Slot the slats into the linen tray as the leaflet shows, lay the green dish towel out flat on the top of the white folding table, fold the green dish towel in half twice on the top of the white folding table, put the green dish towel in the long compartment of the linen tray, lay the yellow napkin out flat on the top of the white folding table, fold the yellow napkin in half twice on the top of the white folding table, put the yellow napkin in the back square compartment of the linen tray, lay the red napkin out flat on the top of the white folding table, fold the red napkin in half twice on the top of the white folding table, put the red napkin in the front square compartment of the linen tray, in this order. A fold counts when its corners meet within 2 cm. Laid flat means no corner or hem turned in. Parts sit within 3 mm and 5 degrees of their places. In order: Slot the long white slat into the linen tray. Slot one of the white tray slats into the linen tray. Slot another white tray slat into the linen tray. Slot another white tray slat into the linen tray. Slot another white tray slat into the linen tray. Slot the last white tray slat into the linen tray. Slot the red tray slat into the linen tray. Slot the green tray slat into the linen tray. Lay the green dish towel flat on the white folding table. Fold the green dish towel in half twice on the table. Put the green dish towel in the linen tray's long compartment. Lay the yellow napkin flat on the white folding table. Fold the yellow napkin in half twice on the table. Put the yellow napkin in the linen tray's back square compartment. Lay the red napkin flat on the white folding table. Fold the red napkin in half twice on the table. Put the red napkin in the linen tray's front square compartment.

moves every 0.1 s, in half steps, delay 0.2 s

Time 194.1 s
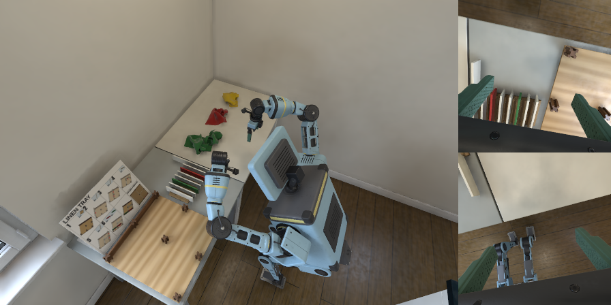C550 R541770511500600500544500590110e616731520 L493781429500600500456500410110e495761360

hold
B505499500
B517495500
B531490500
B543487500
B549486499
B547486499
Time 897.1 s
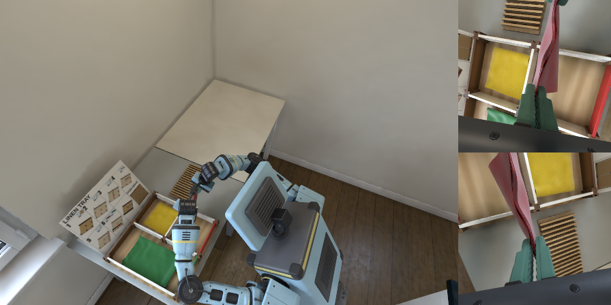C550 R461792420464593503414466539006e537775458 L449792391480591537586534461003e467771300

B500521501
B500519501
B500517500
B500516500
B500514500
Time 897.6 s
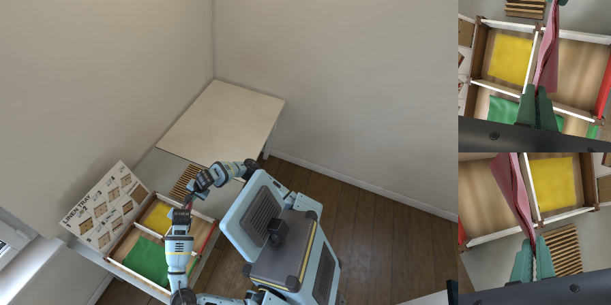C550 R456792409464593503414466538006e532775448 L444792381480591537586534461003e463771289

B500512500
B500510500
B500508500
B500506500
B500504500
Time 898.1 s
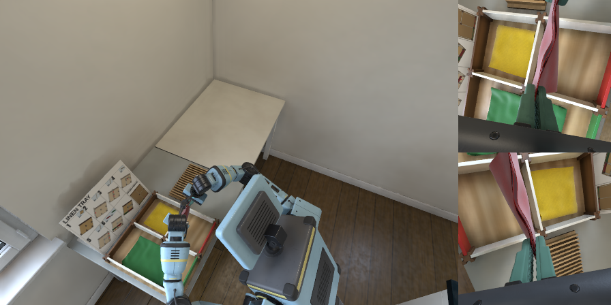C550 R454792404464593503414466538006e530775442 L441792375480591537586534461003e460771283

hold
hold
R499502503 L499502503
R492510510501500502500 L491512508501500502500
R484520516502500503500 L481522516502500503500
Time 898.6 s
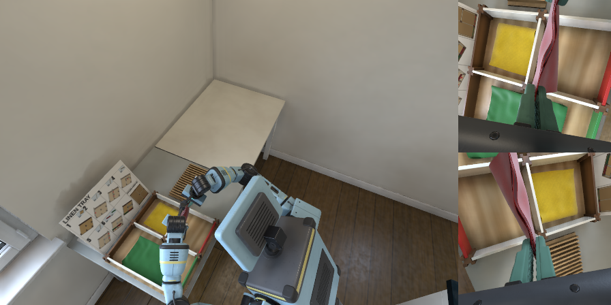C550 R453792403464593503414466538006e529775441 L441792374480591537586535461003e460771283

R482528520502500503500 L478530522500500504500
R482532520502500503500 L480532521500500504500
R486530515502500503500 L486534515502500503500
R491528508 L487532510503500505500
R493528504501500502500 L489532504
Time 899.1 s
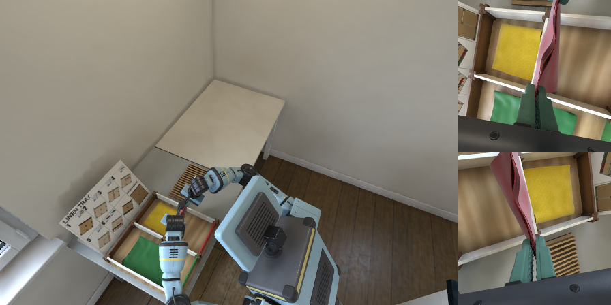C550 R449800408461592504415462538006e530780443 L436800379477589538584538462003e459775285

R490528503 L489530504502500503500
R490528503499500503500 L488528507502500503500
R492526502 L486524508
R497524502498500497500 L490522506499500498500
R504524500498500492500 L498524501497500495500
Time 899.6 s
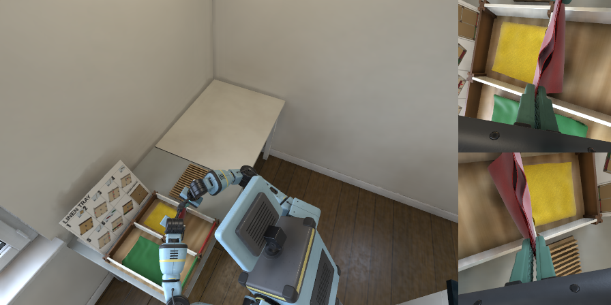C550 R446807409459591504416461538006e530785444 L432808381474588540583541462003e458780285

R513522495495500487500 L511524496494500485500
R520522491493500483500 L523522489490500478500
R526522485492500482500 L532518484490500478500
R532520484491500480500 L537518481490500478500
R533518485492500482500 L536516482491500480500
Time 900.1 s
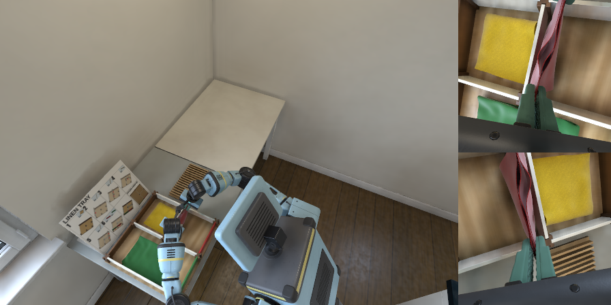C550 R450814407471596500412474539006e529787443 L436814379487593534588527460003e458782287

R528516488493500483500e501502502 L530514485493500483500
R517510493 L517508490
L505502497498500497500
hold
hold
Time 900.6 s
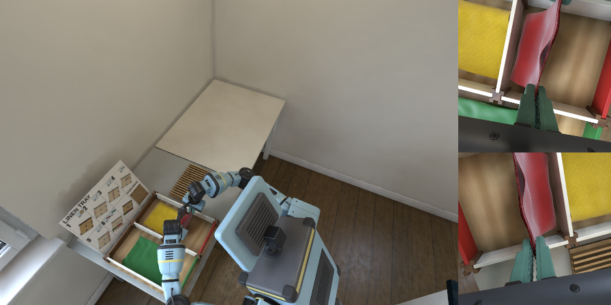C550 R456817404482598495410486540006e529788444 L443817376498596529590514459003e458784287

hold
R509510495498500497500 L511512496499500498500
R520520491496500493500 L520522491497500495500
R524526490496500493500 L523528489498500492500
R524528490496500493500 L526528489498500492500
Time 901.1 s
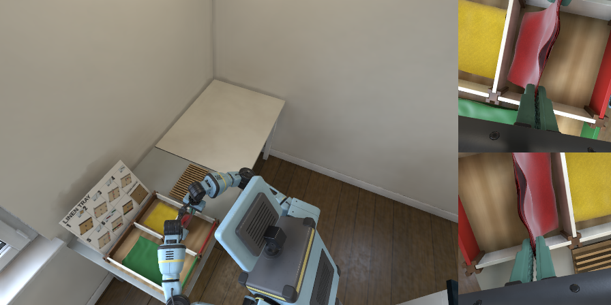C550 R458819403485599493409489541006e529790444 L445819375500596528590512459003e458785286

R526530489498500492500 L528530488496500493500
R525528488499498494500 L527528487496500493500
R525528488497500495500 L527528487496500493500
R523528489497500495500 L525530488499500494500e499510487
R522528490497500495500 L524528490499500494500
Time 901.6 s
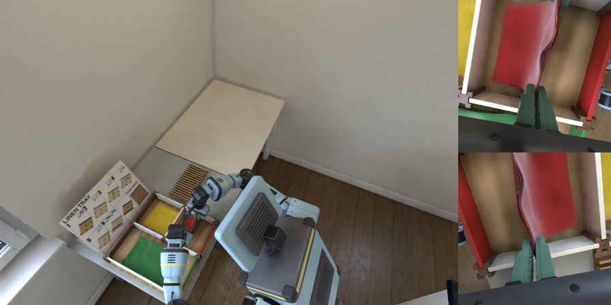C550 R465827400490599491409495541006e532795447 L452827371506597525591505459003e457790283

R520526491497500495500 L522526490497500495500
R517526490 L519526489
R516524491498500497500 L517522493499500498500
R517522493 L517522493
R515520494 L516520491499500498500
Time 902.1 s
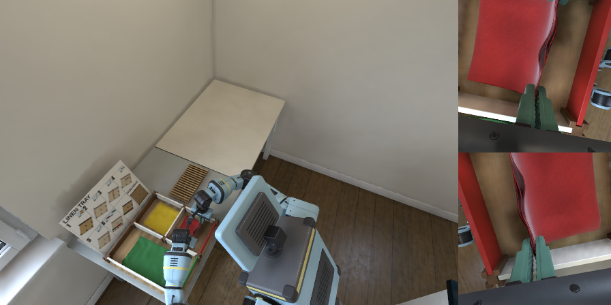C550 R471834397494599489409499541006e534800448 L458834369510597524591501459003e457793280

R508512498 L510510494
hold
R500500500
hold
hold
hold
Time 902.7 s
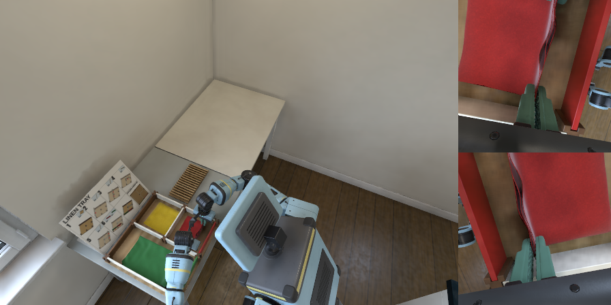C550 R473837397495599488409500541006e535802449 L460837368510597523591500459003e457795278

R503504501 L502506499
R504510500 L503510498
R506512499 L505512497
R506512499 L505512497
R506512499 L504510495
R505510497 L504510495
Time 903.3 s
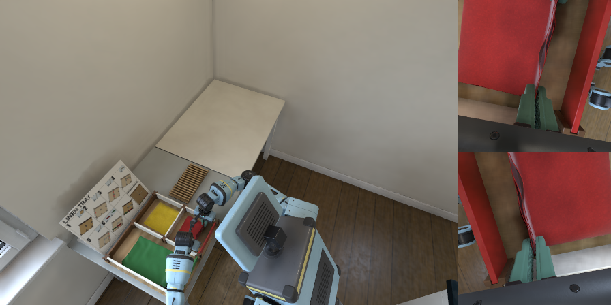C550 R474840396495599488409500541006e535803449 L461839367510597524591500459003e457796278

hold
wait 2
R501504502
R501504502501500497504 L502508499499500498514
R502504499 L503508498499500498507
R503504498500500500509 L505506497497502499509
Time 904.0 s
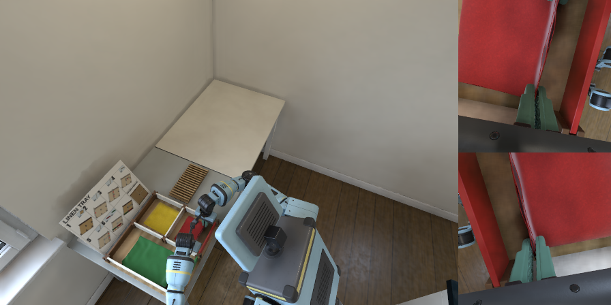C550 R474840396495599489409500541009e536804450 L462840367510596524591501459009e457797277

R507502496 L508500498
R509500495500500500507 L510498497500500500508
R509500495 L509498495
R508500498 L507500496
R506498499 L506500499
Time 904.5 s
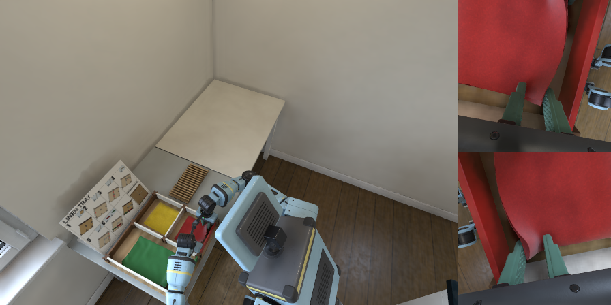C550 R476841395495599489409500541025e536804450 L464841366511597524591500459025e457797276

R503496498 L503498498
R502494499 L502494499
R502488499500500500505 L502488499500500500505
R500478500 L502478499
R500468500500500500503 L501466497
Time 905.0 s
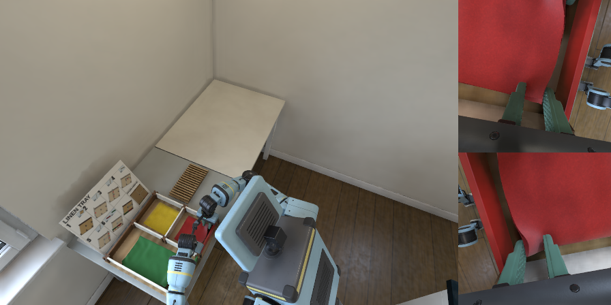C550 R477839395495599489409500541025e536804450 L465839365511597523591500459030e457796276

R501454502 L500454496
R504444507500500500512e498464504 L498446492500500500510
R512438512e507446512 L497438488
R521436516500500500520 L500434479500500500515
R525440520e522452517 L500440472
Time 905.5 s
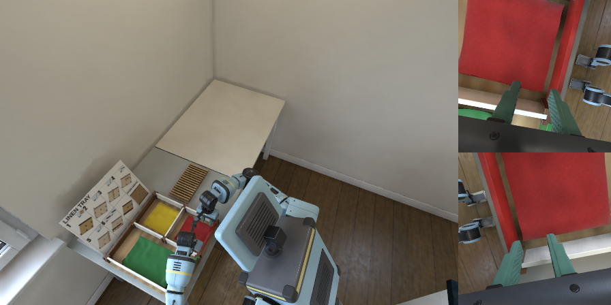C550 R478826396495599489409500541040e536795451 L464826363510597524591500459040e457790275

R526454522e529450522 L497454471
R517474513 L496476481
hold
L500500500
hold
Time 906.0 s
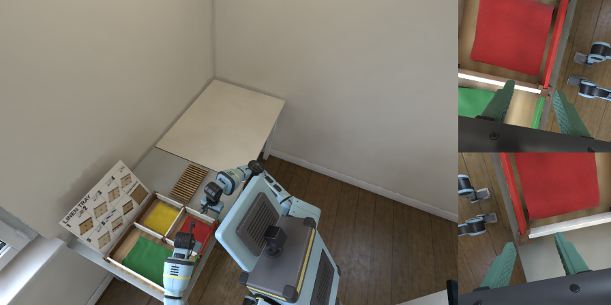C550 R484816400495599489409500541055e541786455 L464816358510597524591500459055e457785271

hold
R503500501500500500506 L501500497500500500506
R511498507502500499500 L501498486497500502500
R525494515503500498508 L501494469494500501510
R538490522503500498500 L503490457492500502500
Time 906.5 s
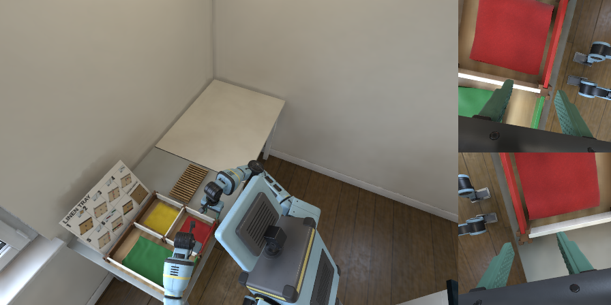C550 R484816401495599489409500541061e542786456 L464816357510597523591500459061e457785270

R544488528503500498509e540482525 L506488450491500505509
R548488530505500497500 L506486448491500505500
R549488529505500497510e545476525 L507486445489500504510
R549488529505500497500 L506488443489500504500
R549484529505500497509 L504486444489500504509e508484465
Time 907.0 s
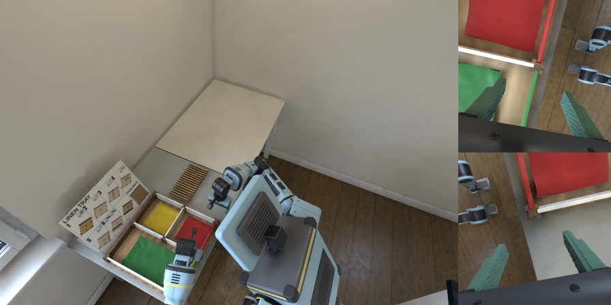C550 R497813408497600493409500540088e552782462 L466813343506599515591500459088e459782262

R548484527503500498500e551476519 L504484444489500504500
R551488528503500498508e554472517 L504488444489500504508
R549486529505500497500 L504488447490500503500e514478464
R547486528505500497505 L504486451490500503505e517466462
R539488523503500498500 L505488458492500502500
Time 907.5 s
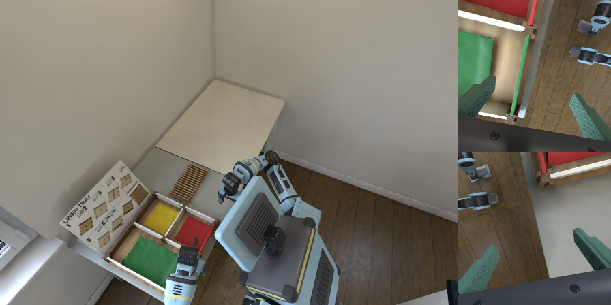C550 R510809416499600498409500541105e566776467 L467809328502600505591500459105e462778252

R531494517502500496500 L504494467492500502500e511484475
R514496508 L501496481
hold
hold
hold
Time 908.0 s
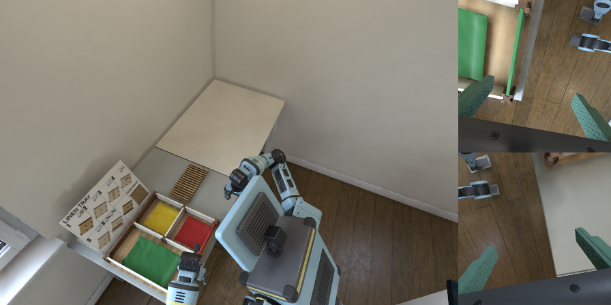C550 R517807420500600500409500541110e571776469 L468807320500600500591500459110e464774246

hold
hold
hold
hold
hold
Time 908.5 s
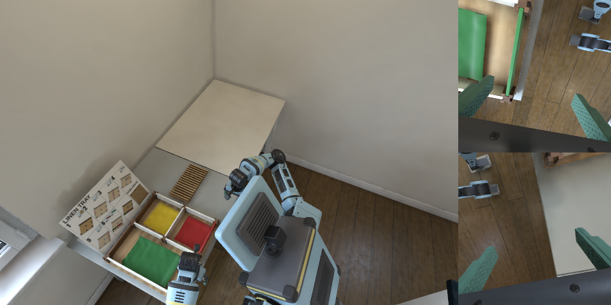C550 R517807420500600500409500541110e571776469 L468807320500600500591500459110e464774247

hold
hold
hold
hold
hold
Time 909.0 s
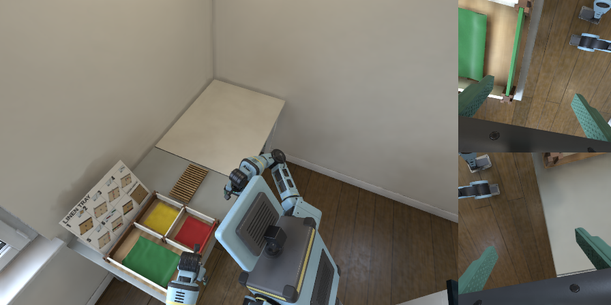C550 R517807420500600500409500541110e571776469 L468807320500600500591500459110e464774247

done
